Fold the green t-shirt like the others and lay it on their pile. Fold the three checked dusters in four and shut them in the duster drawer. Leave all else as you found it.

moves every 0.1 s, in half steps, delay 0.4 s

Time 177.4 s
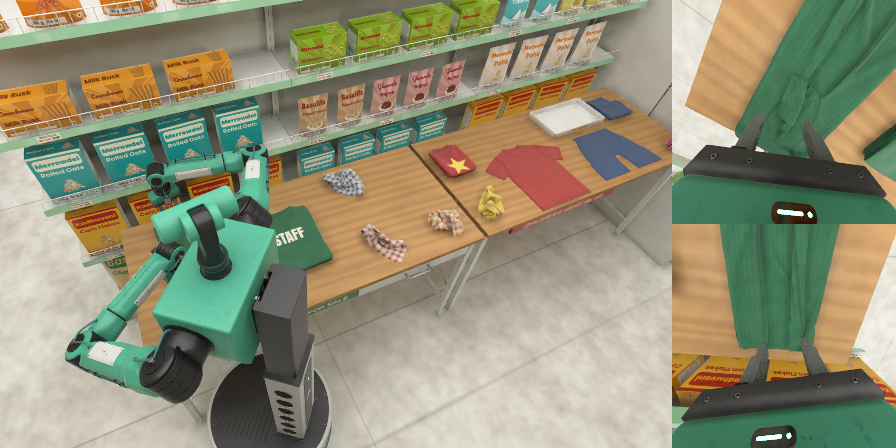C550 R341839543499600499425499434048e433780562 L372847461500600500562500578057e331804378

R515494501500480500500 L490534492500464500504
R515496501500478500500 L491534494500464500500
R515496501500478500500 L491538494500464500500
R515496501500480500500 L491548494500464502500
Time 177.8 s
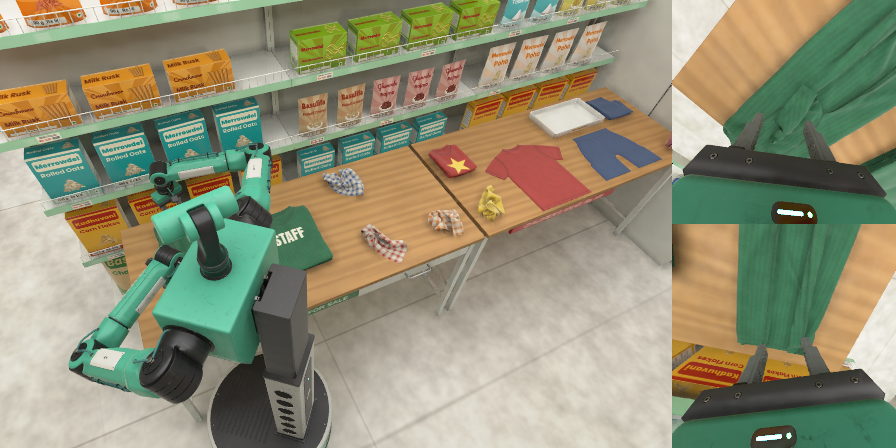C550 R344839544499600499437499423047e435778563 L369854459500600500539500592060e333810374

R514494499500480500505 L490558492500464502500
R514494499500478500500 L493562493502466500500
R515494501500478500497 L493558495502466500500
R515496503500480500500 L495548495500464500500
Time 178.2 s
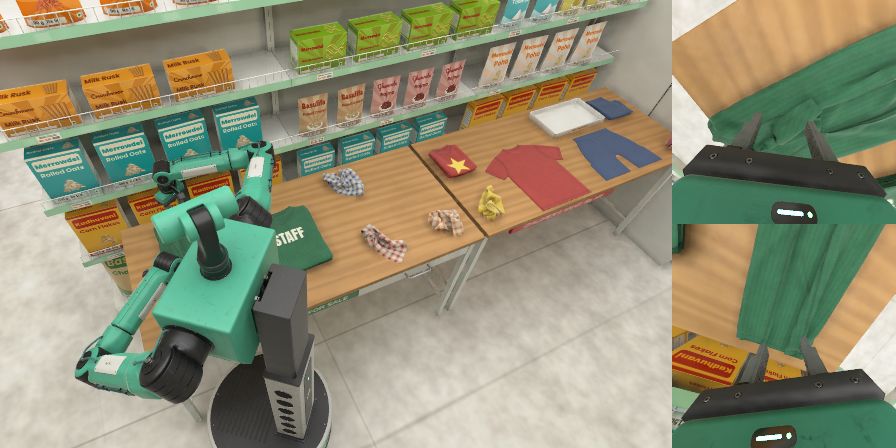C550 R346838544499600499448499415047e438776563 L367861458500600500516500599064e336815370

R513496504500480500500 L504536497500466500500
R515496501500478500500 L533522514500480502500
R515494501502478500500 L561510529
R515494501500480500500 L582504535
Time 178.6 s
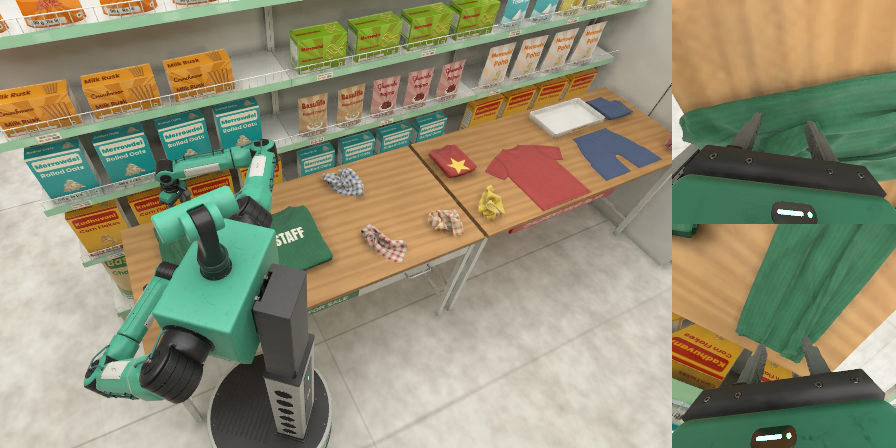C550 R350838545499600499464499407049e441774564 L364875457500600500486500599064e341822367

R515496501500482500504 L580502533
R510496500500488500500 L553500520e515500534
R504496497500496500497e498494502 Le485482517
Le469470510
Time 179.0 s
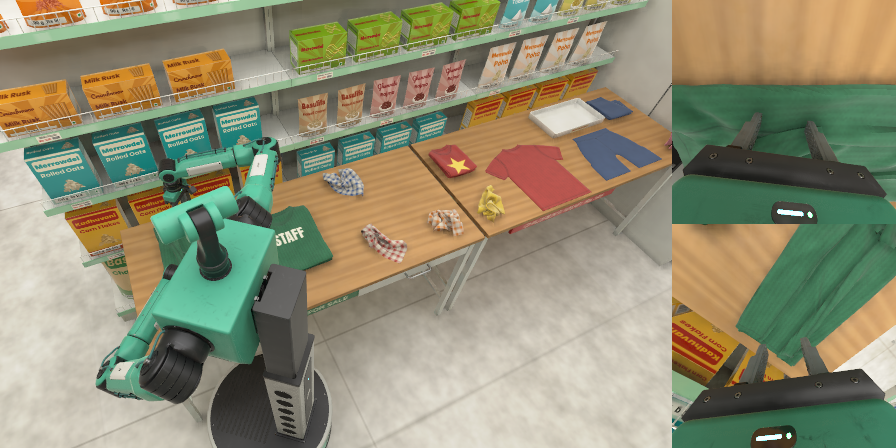C550 R352837546500600499479499402049e443772564 L370881460500600500471500596064e347827370

R504496497502496500500 L522498506e488480521
R512498500500486500500 L557498521e520498539
R517496503500480500500 L582496533e540508549
R517496503500480500500 L586490534500500500496
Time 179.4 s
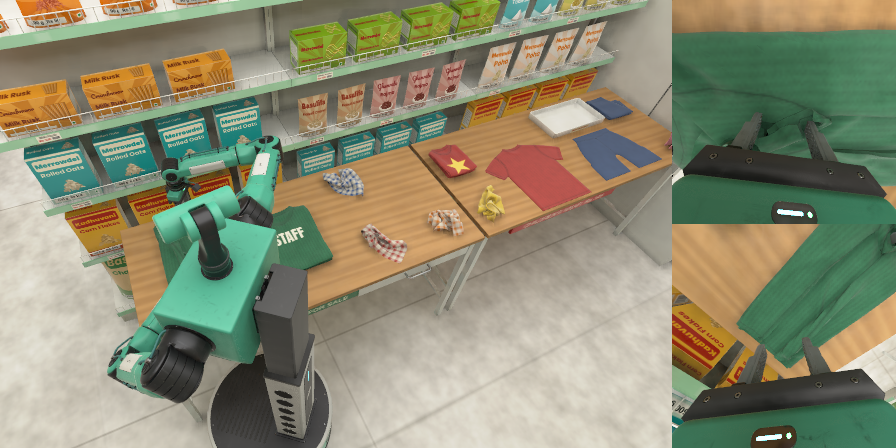C550 R354837547500600498488498401051e445770564 L382881465499600500471500596064e351827377

R515496501500480500500 L558470525
R512496500500476500505 L517446515502500500497
R512496500500476500500 L483428505
R512496500500480500500 L465422501
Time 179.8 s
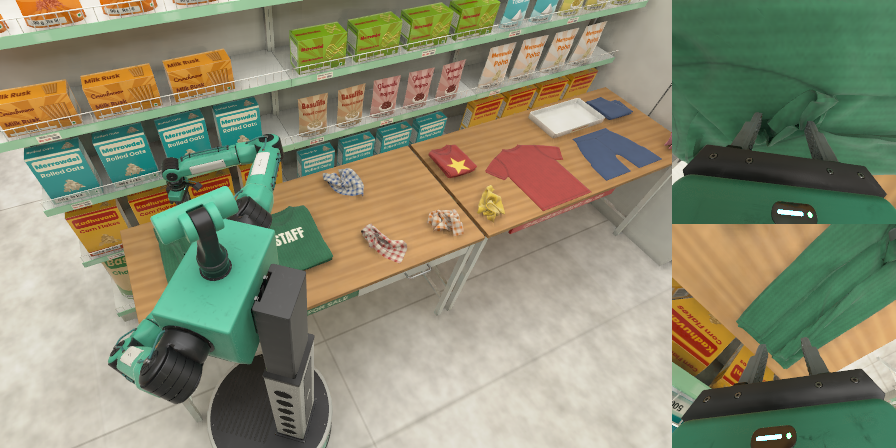C550 R356837547500600499497499400050e446769565 L391881469499600500471500596064e353825384

R515494501500482500500 L457422498500498500500
R515494501500480500500 L455424499500494500500e464464505
R515496501500480500500 L451424500500490500500e455450507
R515496501500480500503 L445424499498488500497e442432507
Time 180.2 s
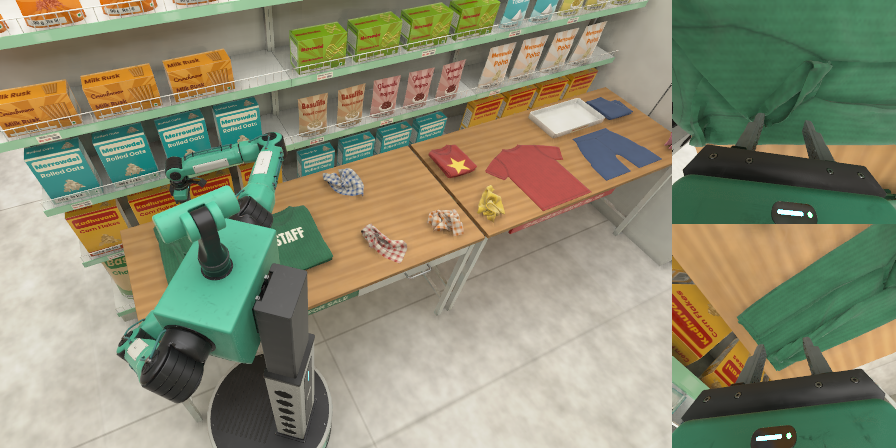C550 R358836548500600499514499401055e449767565 L397871473500600500471500596057e355823390

R515496501500480502500 L442432497498488500507e449438502
R513496502500482502496 L446442496500488500500e453440497
R512496500500486500500 L459456498500490500500e461448498
R508496498500490500500 L469468498500494500500
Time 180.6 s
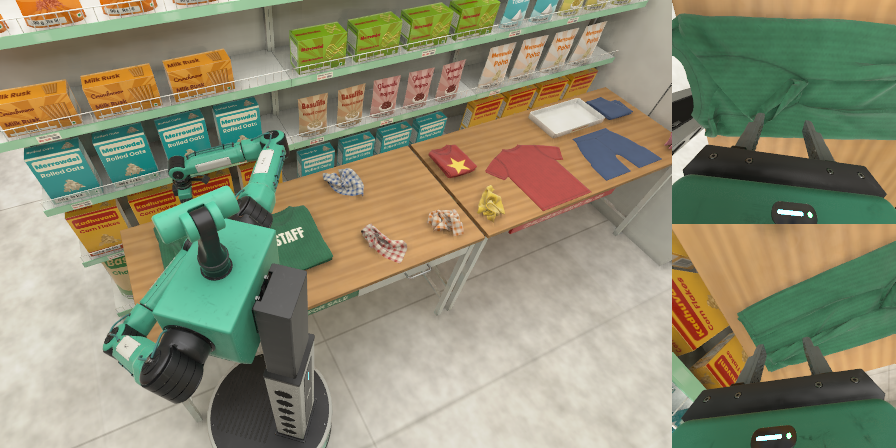C550 R361836548501600498528498404055e451765565 L387855474500600501467499594057e346815391

R506498499 L481482498
hold
hold
hold
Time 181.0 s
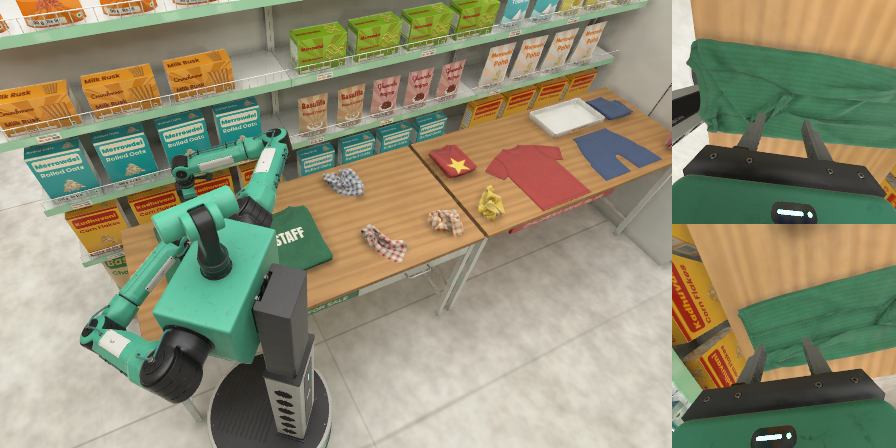C550 R363836549500600499539499408054e454762565 L376843473500600500459500591054e336802390

B501500497
B503498489
B505496477
B507494465
B510493455
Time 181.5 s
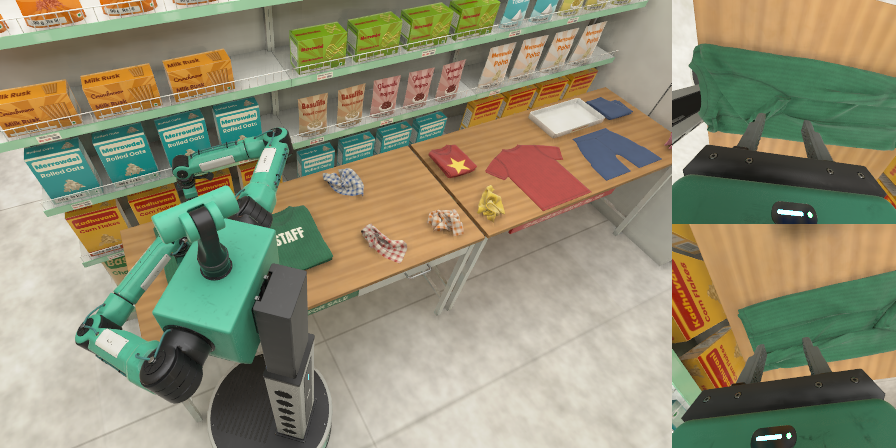C550 R364836549500600498542499409054e454762565 L373840474500600500458500591054e335801390

B512491445
B513490437
B514488431
B516487426
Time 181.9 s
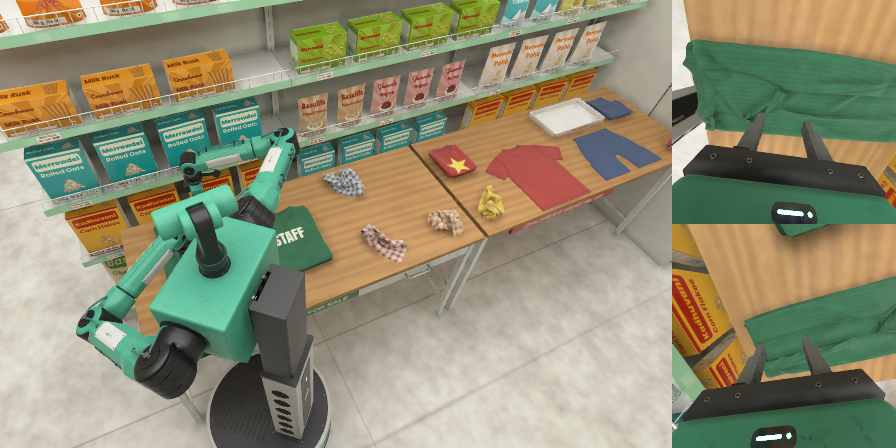C550 R372835556500600499536499407054e463762566 L376840480500600500464500593054e333801399

B516487422
B516487421
R501496496 B516487422
B516487424
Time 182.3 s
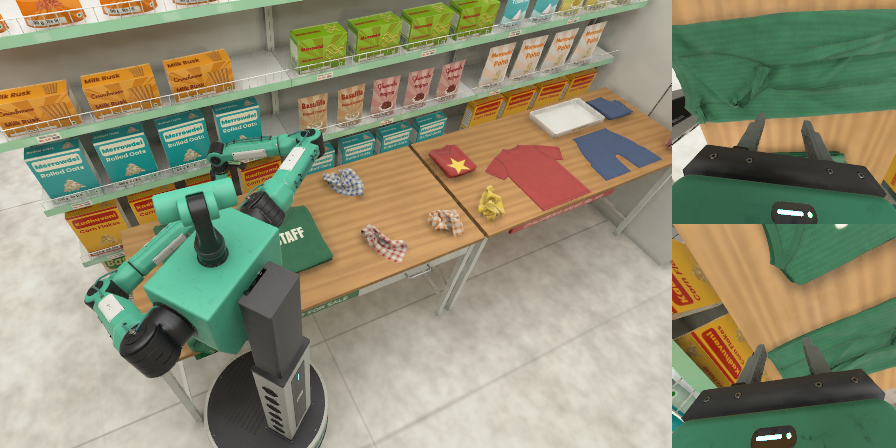C550 R397836572500600499519499402054e489762565 L387840496500600500481500598054e330801425

B515488428
B514489434
B512490442
B510492451
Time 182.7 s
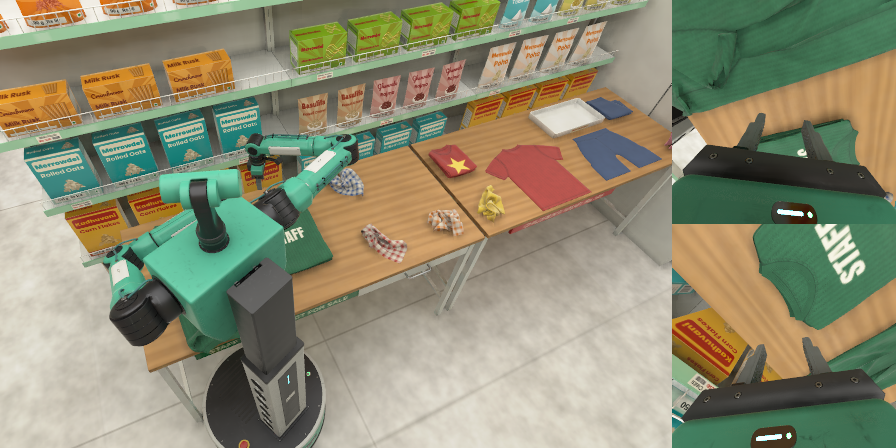C550 R433836585499600499496499400054e521762557 L406840514500600500505500600054e333801458

B508494461
B506495472
B504497484
hold
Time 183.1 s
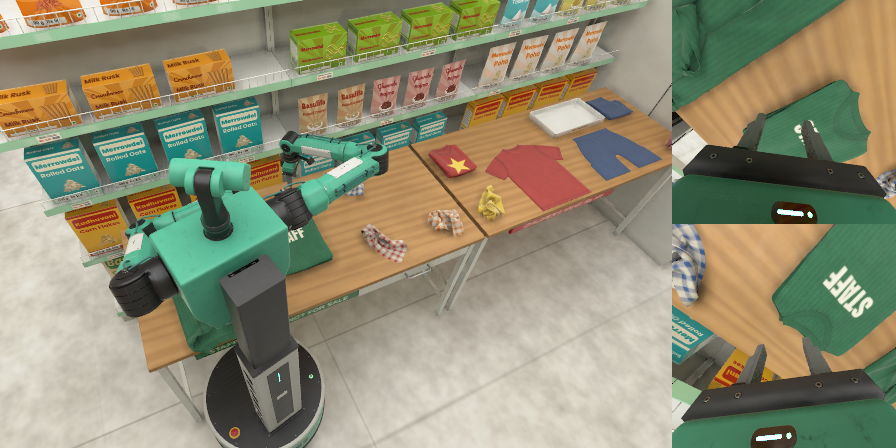C550 R466836590499600499476498403054e546762545 L425840525500600500524500597054e343801484

hold
hold
hold
L502498498
